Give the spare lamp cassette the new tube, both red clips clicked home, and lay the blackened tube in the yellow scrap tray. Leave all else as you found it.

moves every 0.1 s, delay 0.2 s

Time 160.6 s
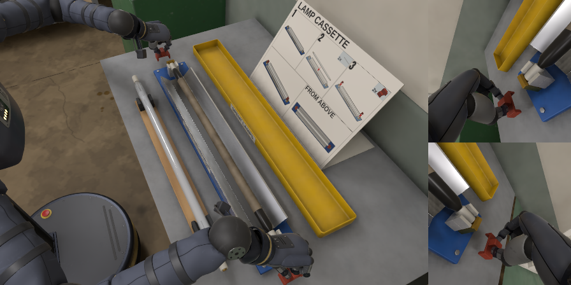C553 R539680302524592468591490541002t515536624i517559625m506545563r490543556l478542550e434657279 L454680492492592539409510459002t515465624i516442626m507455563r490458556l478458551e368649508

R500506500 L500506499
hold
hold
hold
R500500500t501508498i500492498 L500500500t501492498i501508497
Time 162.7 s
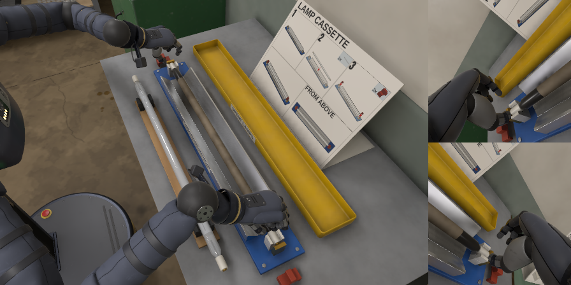C553 R529670327536592486587472540021t515522625i515571626m506543574r490541564l479539560e431661279 L465671468514592536412528461020t515478624i515429625m507456574r490460565l478461559e382651500

R486507515 L502507480
R492504507 L500505490
R497502502 L500502497
hold
hold
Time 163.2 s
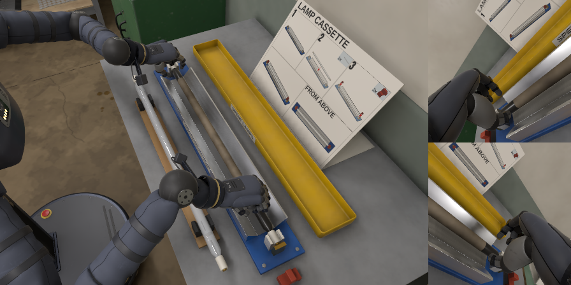C553 R522673337539592491586467539021t515522625i515571626m506543574r490541566l479539560e428666281 L468673456519592535414533461020t515478624i515429625m507456574r490460566l478461560e389656492

R504509499 L501509504
R508517498 L503517507e493503505
R509520498 L504520508
R508518499t500505500i500494500 L504517508t500496500i500503500
R505514498t500506500i500493500 L502514506t500495500
R503509499t500506500i500493500 L501508503i500504500
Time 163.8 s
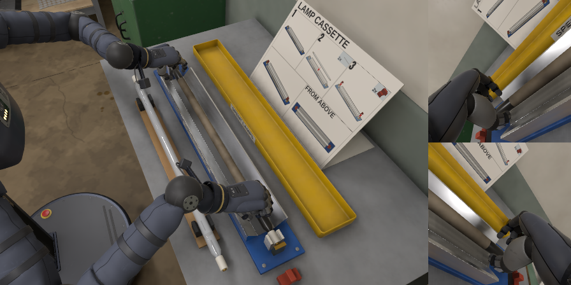C553 R525679336539592491586468539021t515522625i515571626m506544574r490541566l479539560e427668282 L469679458519592535414533461020t515478624i515429625m507456574r490460566l478461560e387657493

Rt500505500i500493500 L500504501t500496500i500503500
R501501500t500505500i500493500 Lt500496500i500503500
Rt500503499i500495499 Lt500496500i500503500
Rt501510497i502490496m500500498r500500499l500500498 Lt500496500i500504500
Rt502516495i503484494m500500497r500500497l501500497 Lt500501500
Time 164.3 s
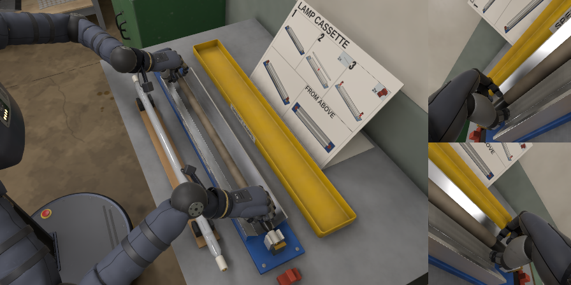C553 R526683336539592491586468539011t515528625i515564627m506544574r490541566l479539560e427670283 L470683460519592535414533461012t516472624i515433625m507456574r490460566l478461560e386659494

Rt502518494i503483493 Lt500496499
Rt501518494i502482494m500500497r500500497l501501497 Lt500489497i501508498m500500498r500499498l501500498
Rm500500497r500500497 Lt501482494i502514495m500500497r500500497
R499499500i503482494m500500497l500500498 L500499500i502515495m500500497l501500497
R499493500m500500497r500500497l500500498 L500493500t501482495i502516495m500500497r500500497
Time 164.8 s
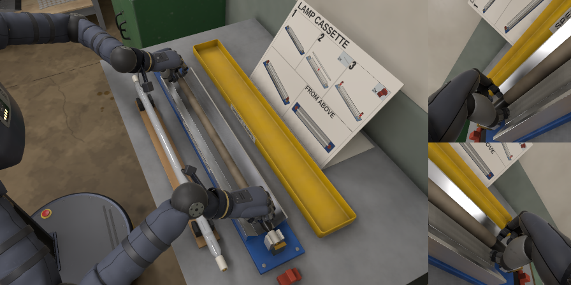C553 R527683335539592491586468539009t515529624i516562625m506544572r490541563l479539557e427670283 L470683460519592535414533461010t516471625i515435625m507456574r490460566l478461560e386659494

R500485500 L500485500m500500497r500500497l501500497
R500477500m500500497r500501497l500501498 L501478500m500500497
R504474502 L504475502m500500497r500500497l500500498
R518479510498500501500m500500497r499501498l500501498 L518479509500500503500m500500497l500500498
R533487518495500503500 L533486517501499506500e519481494
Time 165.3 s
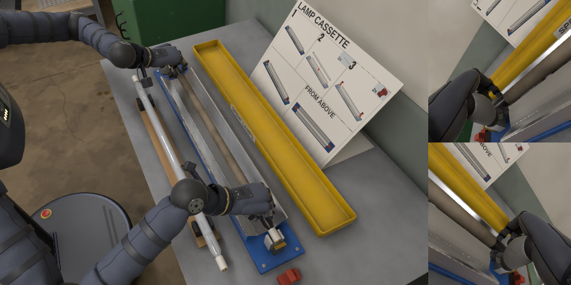C553 R527679336539592491586468539009t515529624i515562626m507544568r490540559l479540554e428668282 L470679460519592535414533461008t515469624i515436625m507456569r490460561l479461555e387657494

R542495523494501504500m500500497r499501499l500501499 L542494522501499507500m500500497r500499498l500499498
R544499524494501504500 L544499523501499507500
R543500524493501503500 L544501522501499507500
R542500523493501503500 L543501522502499506500m500499498r500499499l500499499
R540506522494501503500 L540506521502499506500
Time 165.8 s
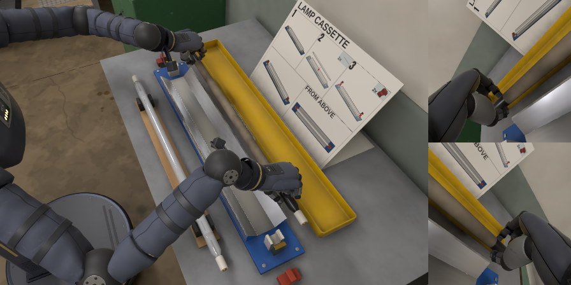C553 R544672344533593483588476540009t515529624i515562626m507544563r490542557l478541551e445663300 L487672469509593536411524460008t515468624i515435625m507456564r490459558l479460552e397648489

R535512519495501502500 L536512518501500505500
R522517512 L523517512501500503500r499499499l500499499
R509518505499500499500 L509518505e505500492
R502512501 L501512501e500502499
R500504500
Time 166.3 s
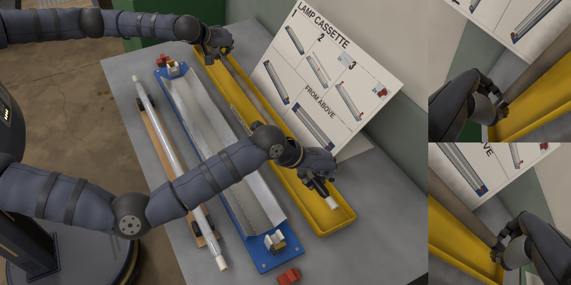C553 R563676354527593474590485541009t515529624i515562626m507544563r490542557l478542551e457652323 L506677478498592538410515459008t515468624i515435625m507455563r490458556l478459551e408643476

L499501500500500499500
L500500500
R500501500 L500501500
R499510499 L500509500
R499519499 L499519500
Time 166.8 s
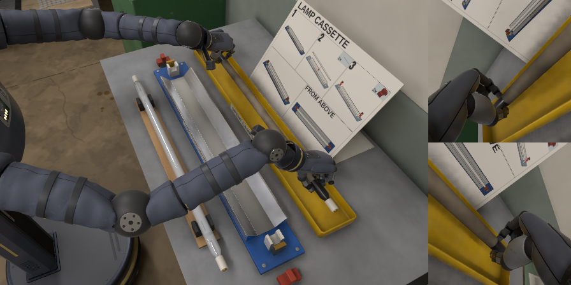C553 R563680354528592474590484541009t515529624i515562626m507544563r490542557l478542551e457653324 L507680478499592539410516459008t515468624i515435625m507455563r490458556l478458551e408643476

R500521500 L500521500
R500517501 L500518500
R499513500 L499513500
R499509500 L499509500
R499504500
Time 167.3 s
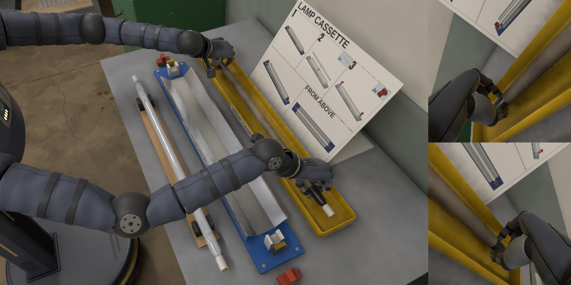C553 R563687354528592474590484541009t515529624i515562626m507544563r490542557l478542551e456656324 L507687478499592539410516459008t515468624i515435625m507455563r490458556l478458551e408647474

L500501500
hold
hold
Rt501508498i502490497 Lt501492498i501509498
R501501500t500499500i500499500 L500500500t500501500i500501500
Rt500498500i500501500 Lt500502500i500499500
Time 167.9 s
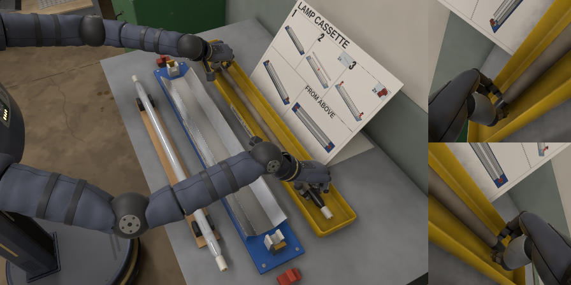C553 R563690354528592474590484541009t514530624i515562626m507544563r490542557l478542551e455657324 L507690478499592539410516459008t515468624i515435625m507455563r490458556l478458551e408648474

Rt500497500i500502500 Lt500503500i500498500
R499499499t500496500i500503499 L500499501t500504500i500497500
R499496500t501493500i500507499m500500502r500500502l500499501 L500495500t500507500i500495500m500501503r500501502l500501501
R496487503t501493501m500499506r500500504l500499504 L500487495t500507500m500501507r500502506l501503503
R493476505t501498500i500503500m500501507r500499503l500499503 L499477491t500504500i500499500m500502507r500500505l500501504
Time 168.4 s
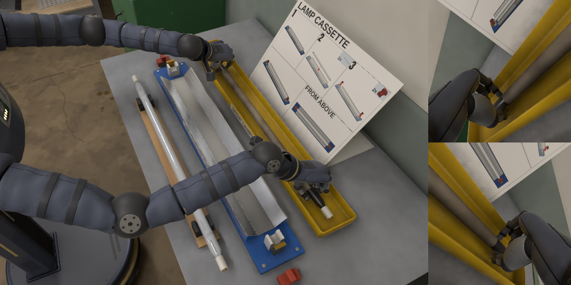C553 R563690354528592474590484541013t514527624i515566626m507544563r490542557l478542551e455657324 L507690478499592539410516459012t515471624i515432626m507455563r490458556l478458551e408648474

R491466499m500500506r500498506l501499506 L493466493m499501507r500501503l501501503
R488460491m499500506l501499504 L486459496m499500505r500500502l501501505
R478464484t500501500r500499505l501499504e496498471 L474464493499500499500m500500502r500500502e488490523
R467474479502500500500 L464474487499500498500m500499502r500500502l500500504
R460486476503499499500 L457486483499500498500r500500502l500500502
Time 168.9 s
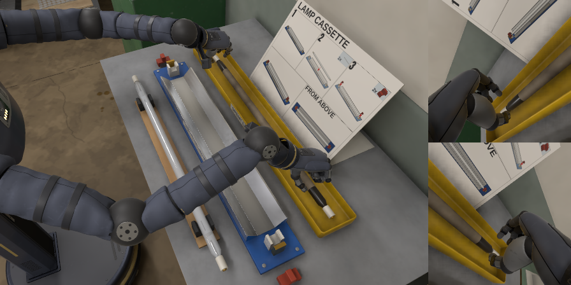C553 R559676354529592474590484541020t515523624i515571625m507544571r490540563l478540558e456655320 L504676476499592539410516460019t514477624i515429626m506457572r490460561l478461555e407644477

R456495476504499499500t500495500i500504500 L454495479499501497500t500503500i500496500r500500502
R455499476504500499500 L454500478499501497500t500504500m500500501r500500502
R454500476504500499500m500500501 L454500478499500497500i500496500r500500502e481510515
R454500476504499499500 L454500477499500497500t501502500e484508512
R454501476504499499500 L453501477499500497500e485510509
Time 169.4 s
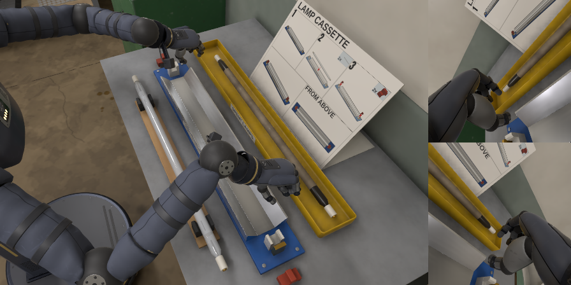C553 R538669342531592479589479540024t515520624i515574625m506543574r490540566l479539559e444661297 L482669467505593537411521461023t514479624i515427626m506456574r490459565l478461559e396648490

R454501476504500500500 L453501477498500497500e487511506
R455500477504500500500 L454501477498500497500e489511504
R457500478503499499500 L457501478499501497500e493505503
R460500480503499499500 L461500479499501497500e501476510
R469500485 L469500484e506458514
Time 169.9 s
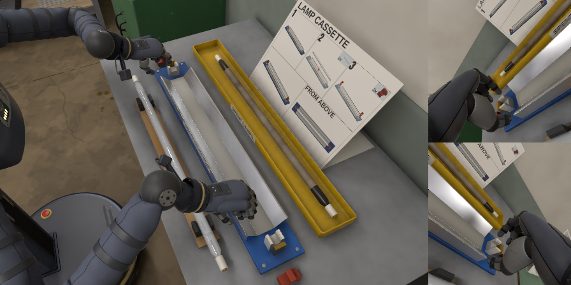C553 R511668329535593486588473540026t515518624i515575625m506543574r490540566l479539559e424660273 L455669454513593535412527461025t515481624i515425626m506457574r490460566l478461559e388653495

R480500489502500500500 L479500491e507459510
R491501494 L490501496499499500500e504477504
hold
L500501500500500501500
hold
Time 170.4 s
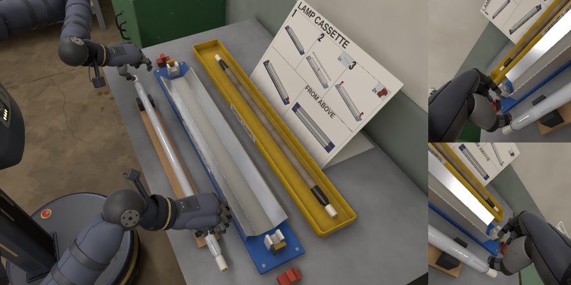C553 R499668323536593490587470539026t515518624i515575625m506543574r490540566l479539559e409659264 L442668448517593534413530461025t515481624i515425626m506457574r490460566l478461559e390638499

R499502500 L500501499
R494509499 L497509497e501501499
R490517498 L493518494e502503498
R488524498 L491524492e502508497
R490527498t500504500i500497500 L491526493t500499500i500502500e500513496
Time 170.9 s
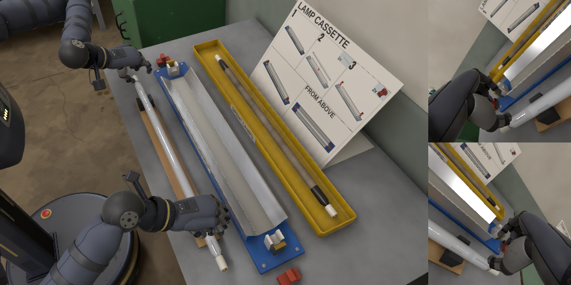C553 R498671323536593490587471539026t515518624i515575625m506543574r490540566l479539559e407660264 L442671447516593534413529461025t515481624i515425626m506457574r490460566l478461559e390638499

R495524498i500496500m500500499 L495524498t500494499i501507499r500500499e497512499
R501519498t500503500i500498500m500501500 L500519502t500496500i500504500r500501500e495508502
R504513499t500503500i500496500 L502513504t500496500i500506500r500501500e495506502
R503509499t500503500i500496500m500500501 L501508503t500497500r500500501e496503503
L500504502t500497500i500506500e498500502
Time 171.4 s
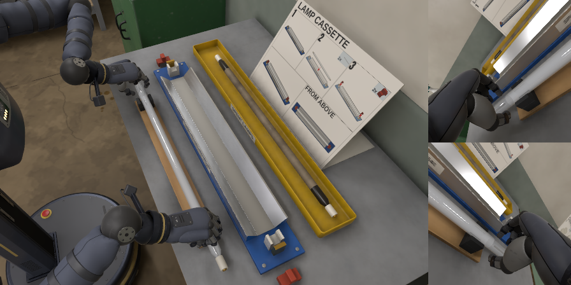C553 R495683322536593490587471539021t515522624i516572625m506543574r490540566l479539559e399667265 L439683446516593534413529461019t515477624i515429625m506457574r490460566l478461559e390643498

R500501500t499503500i499495500 L500501501t500496500i500506500
Rt499503500 Li500506500
Rt500503500i500495500 Lt500496500i500501499
Rt500503500i500495500 Lt500499500
Rt500503500i500495500 Lt500495499i501508498m500500499r500500499
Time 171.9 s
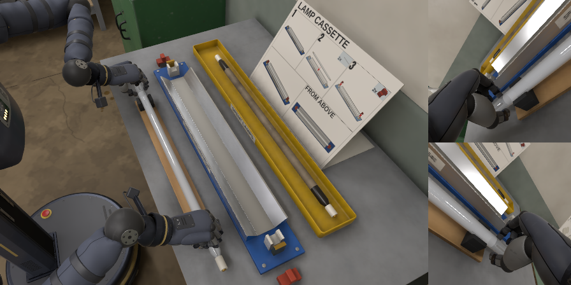C553 R496685322536593490587471539014t515526624i515566626m506543575r490540566l479539559e399668266 L439685446516593534413529461012t516473624i515436626m506457574r490460567l479461559e389644498

Rt500504501i500499500 Lt500489497i502515496m500500497r500500497l501499498
Rt501505499i501494498m500500499 Lt501484495i503519494
R500499500t501511497i502487496m500500497r500500497l500500498 L500499500m500500497r500500497l501499497
R500493500t502516495i503482494l501500497 L500493500t501484495m500500497r500500497
R500485500m500500497 L500484500i502516495m500500497r500500497l500500498
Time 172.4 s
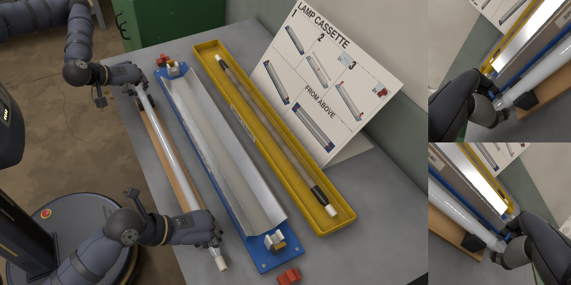C553 R496685322536593490587471539011t515528625i515564626m506543574r490540566l479539559e399668266 L439685446516593534413529461009t516472624i516438625m507456572r490460564l479461558e389644498

R500475501t502518495i503483494m500500497r500500497l501501497 L500475500m500500497r500500497l500500498
R503470502m500500497 L503470502
R518474509m500500497r500500497l500500498 L518474508m500500497r500499497l500499498e502483503
R534482516m500500497r500501497l500500498 L534482516500500499500e499483505
R544491520501500499500e542493517 L544492520500500498500t502483495m500500497r500499497l500499498e499488504
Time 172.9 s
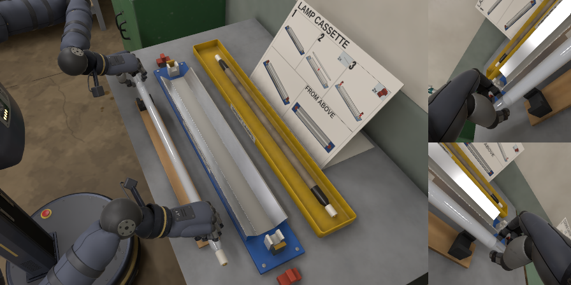C553 R497674322536593490587470539009t515528624i516561625m506544569r490540561l479540555e403664264 L441674447516593534413530461009t515472624i515439625m507456567r490460560l479460554e390640499

R546499521501500498500m500500497r500501497l500501498e538508527 L546499522e500494501
R545503522501500498500 L545503521501500498500e503497498
R541505521501500498500m500500497r500501498l500501498 L540505519m500499498r500499499l500499498e503500498
R528512515501499498500 L527512513e502503498
R514517508 L514517507
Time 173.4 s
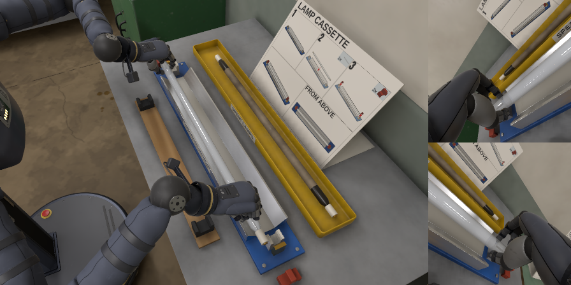C553 R518671332537592490587469539009t516529624i516561625m506544566r490541557l478541552e425662274 L462671456517592535413531461009t515472624i515439625m507456564r490459557l478459552e390634500

R504512502m500501499r500502499l500501499 L504512502r499499499
R500504501 L499504500
R499500500 L499500499
hold
R500501500 L500501500
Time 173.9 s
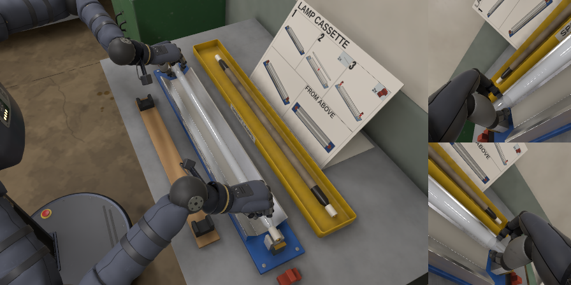C553 R526677336538592491586468539010t515529624i516561625m506545563r490543556l478542551e429666281 L470677460518592535414532461010t515472624i515439625m507455563r490457556l478458551e391636499

R500505500 L500505500
R500509501 L501509500
R500511501 L501511500
R500510500 L500510500
R500509500 L499509500
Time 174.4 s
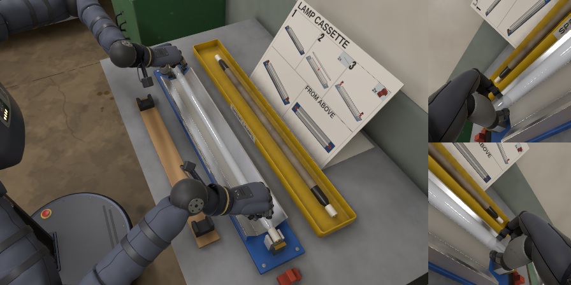C553 R527679336539592491586468539010t515529624i516561625m506545563r490543556l478542551e428667281 L470680460519592535414532461010t515472624i515439625m507455563r489457556l478458550e391638499

R499508500 L499508500
R499505500 L500505500
hold
hold
Rt501509498i501491498 Lt501491498i501508498
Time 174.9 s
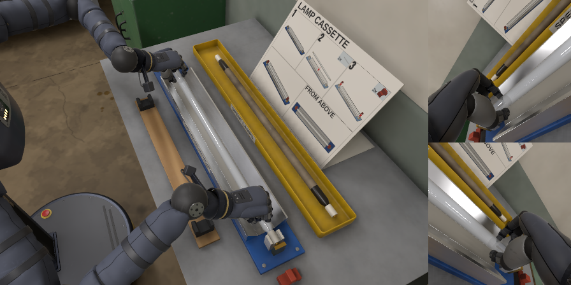C553 R527683336539592491586467539010t515529624i516562625m506545563r490543556l478542551e427668281 L470683460519592535414532461010t515472624i515439625m507455563r489457556l478458550e390640498

R500500500t500499500i500499500 L500500500t501500500i500501500
Rt500498500i500501500 Lt500502500i500499500
Rt500497500i500502500 Lt500503500i500498500
R500499500t500497500i500503500 L500498500t500504500i500497500
R499496500t500495500i500507500m500500502r500499502l500499501 L499495499t500505500i500493500m500500502r500501502l500501501
R495487501t500497500m500499505r500496504l501497503 L497487496t500502500m500503504r501503503l501503503
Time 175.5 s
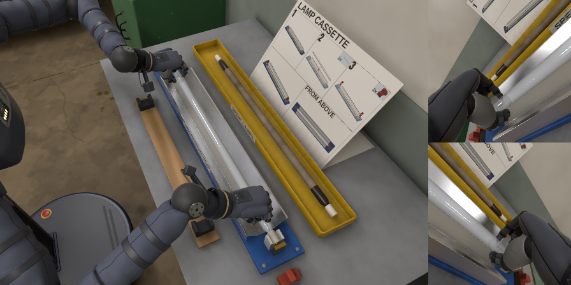C553 R527683336539592491586468539013t515527624i516564626m506545563r490543556l478542551e427668281 L470683460519592535414532461013t515474624i515437626m507455563r489457556l478458550e390640498

R492479499i499504500m500500506r500499505l500498504 L495480495m500501509r500502506l500502504
R499473490499500500500m500500506r500499503l501498504 L492474506m500501507r500501504l501501506e495486507
R509473480498501501500m500500506r500501505l501500505 L489473520501500502500m499499506r500500503l501500505e486480515
R516481470494501504500m500499504 L486482532501499507500r500500502
R519492463490501506500m500500503l500500503 L483493539501498511500m500500502r500500502l500501502
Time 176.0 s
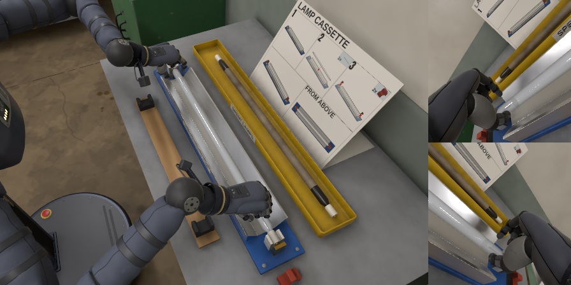C553 R525677335539592491586468539020t515523624i515571626m506544568r490541560l478539554e428665279 L469677459519592535414532461019t515477624i515430626m507457569r490460560l478460554e390636499

R521498460489502506500r500500502l500500502 L482498542502498513500m500500502r500500502l500500502
R521500460490502506500t500501500i500497499r500499502 L482499542502499513500t500497500i500503499r500500503
R519502462491501505500t501506499i501493498r500499501 L483502538502499511500t500496500i500506499e477491513
R516505468492501504500t500503500i500497500m500500501r500499501 L485505533501499508500t500498500i500502500e480493510
R511508477t500505499i500495499m500499500r499500500 L489508524501499505500t500496499i500505499m500500499
